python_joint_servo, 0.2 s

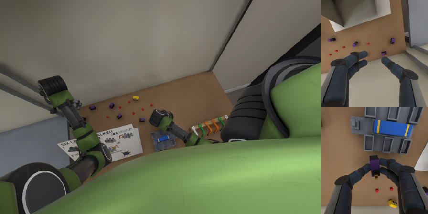R joints -36 -18 105 -34 -101 -67, 304 -126 113, 0 5 -100, -20 98 5, 15, tips 0 -15 145, 12 17 146, -12 17 146. L joints 12 10 112 -30 -97 -135, 510 360 325, -2 -4 -100, 40 92 -5, 31, tips 0 25 146, 12 -24 147, -12 -24 147. Torso joints 845. Base. Camera 87 -18 1006, 36 -12 -93, -32 -95 0
right.servo_j([-0.632, -0.315, 1.824, -0.596, -1.770, -1.175])
right.gripper.move(0.015)
right.move_thumb(0.000, -0.015, 0.145)
right.move_index(0.012, 0.017, 0.146)
right.move_middle(-0.012, 0.017, 0.146)
left.servo_j([0.206, 0.174, 1.952, -0.522, -1.691, -2.362])
left.gripper.move(0.031)
left.move_thumb(0.000, 0.025, 0.146)
left.move_index(0.012, -0.024, 0.147)
left.move_middle(-0.012, -0.024, 0.147)
torso.move(0.845)
base.move(0.000, 0.000, 0.000)

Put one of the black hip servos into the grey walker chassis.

right.servo_j([-0.646, -0.388, 1.865, -0.540, -1.835, -1.020])
right.gripper.move(0.001)
right.move_thumb(0.000, -0.006, 0.141)
right.move_index(0.012, 0.009, 0.143)
right.move_middle(-0.012, 0.010, 0.144)
left.servo_j([0.205, 0.174, 1.950, -0.522, -1.690, -2.362])
left.move_index(0.012, -0.023, 0.147)
left.move_middle(-0.012, -0.023, 0.147)
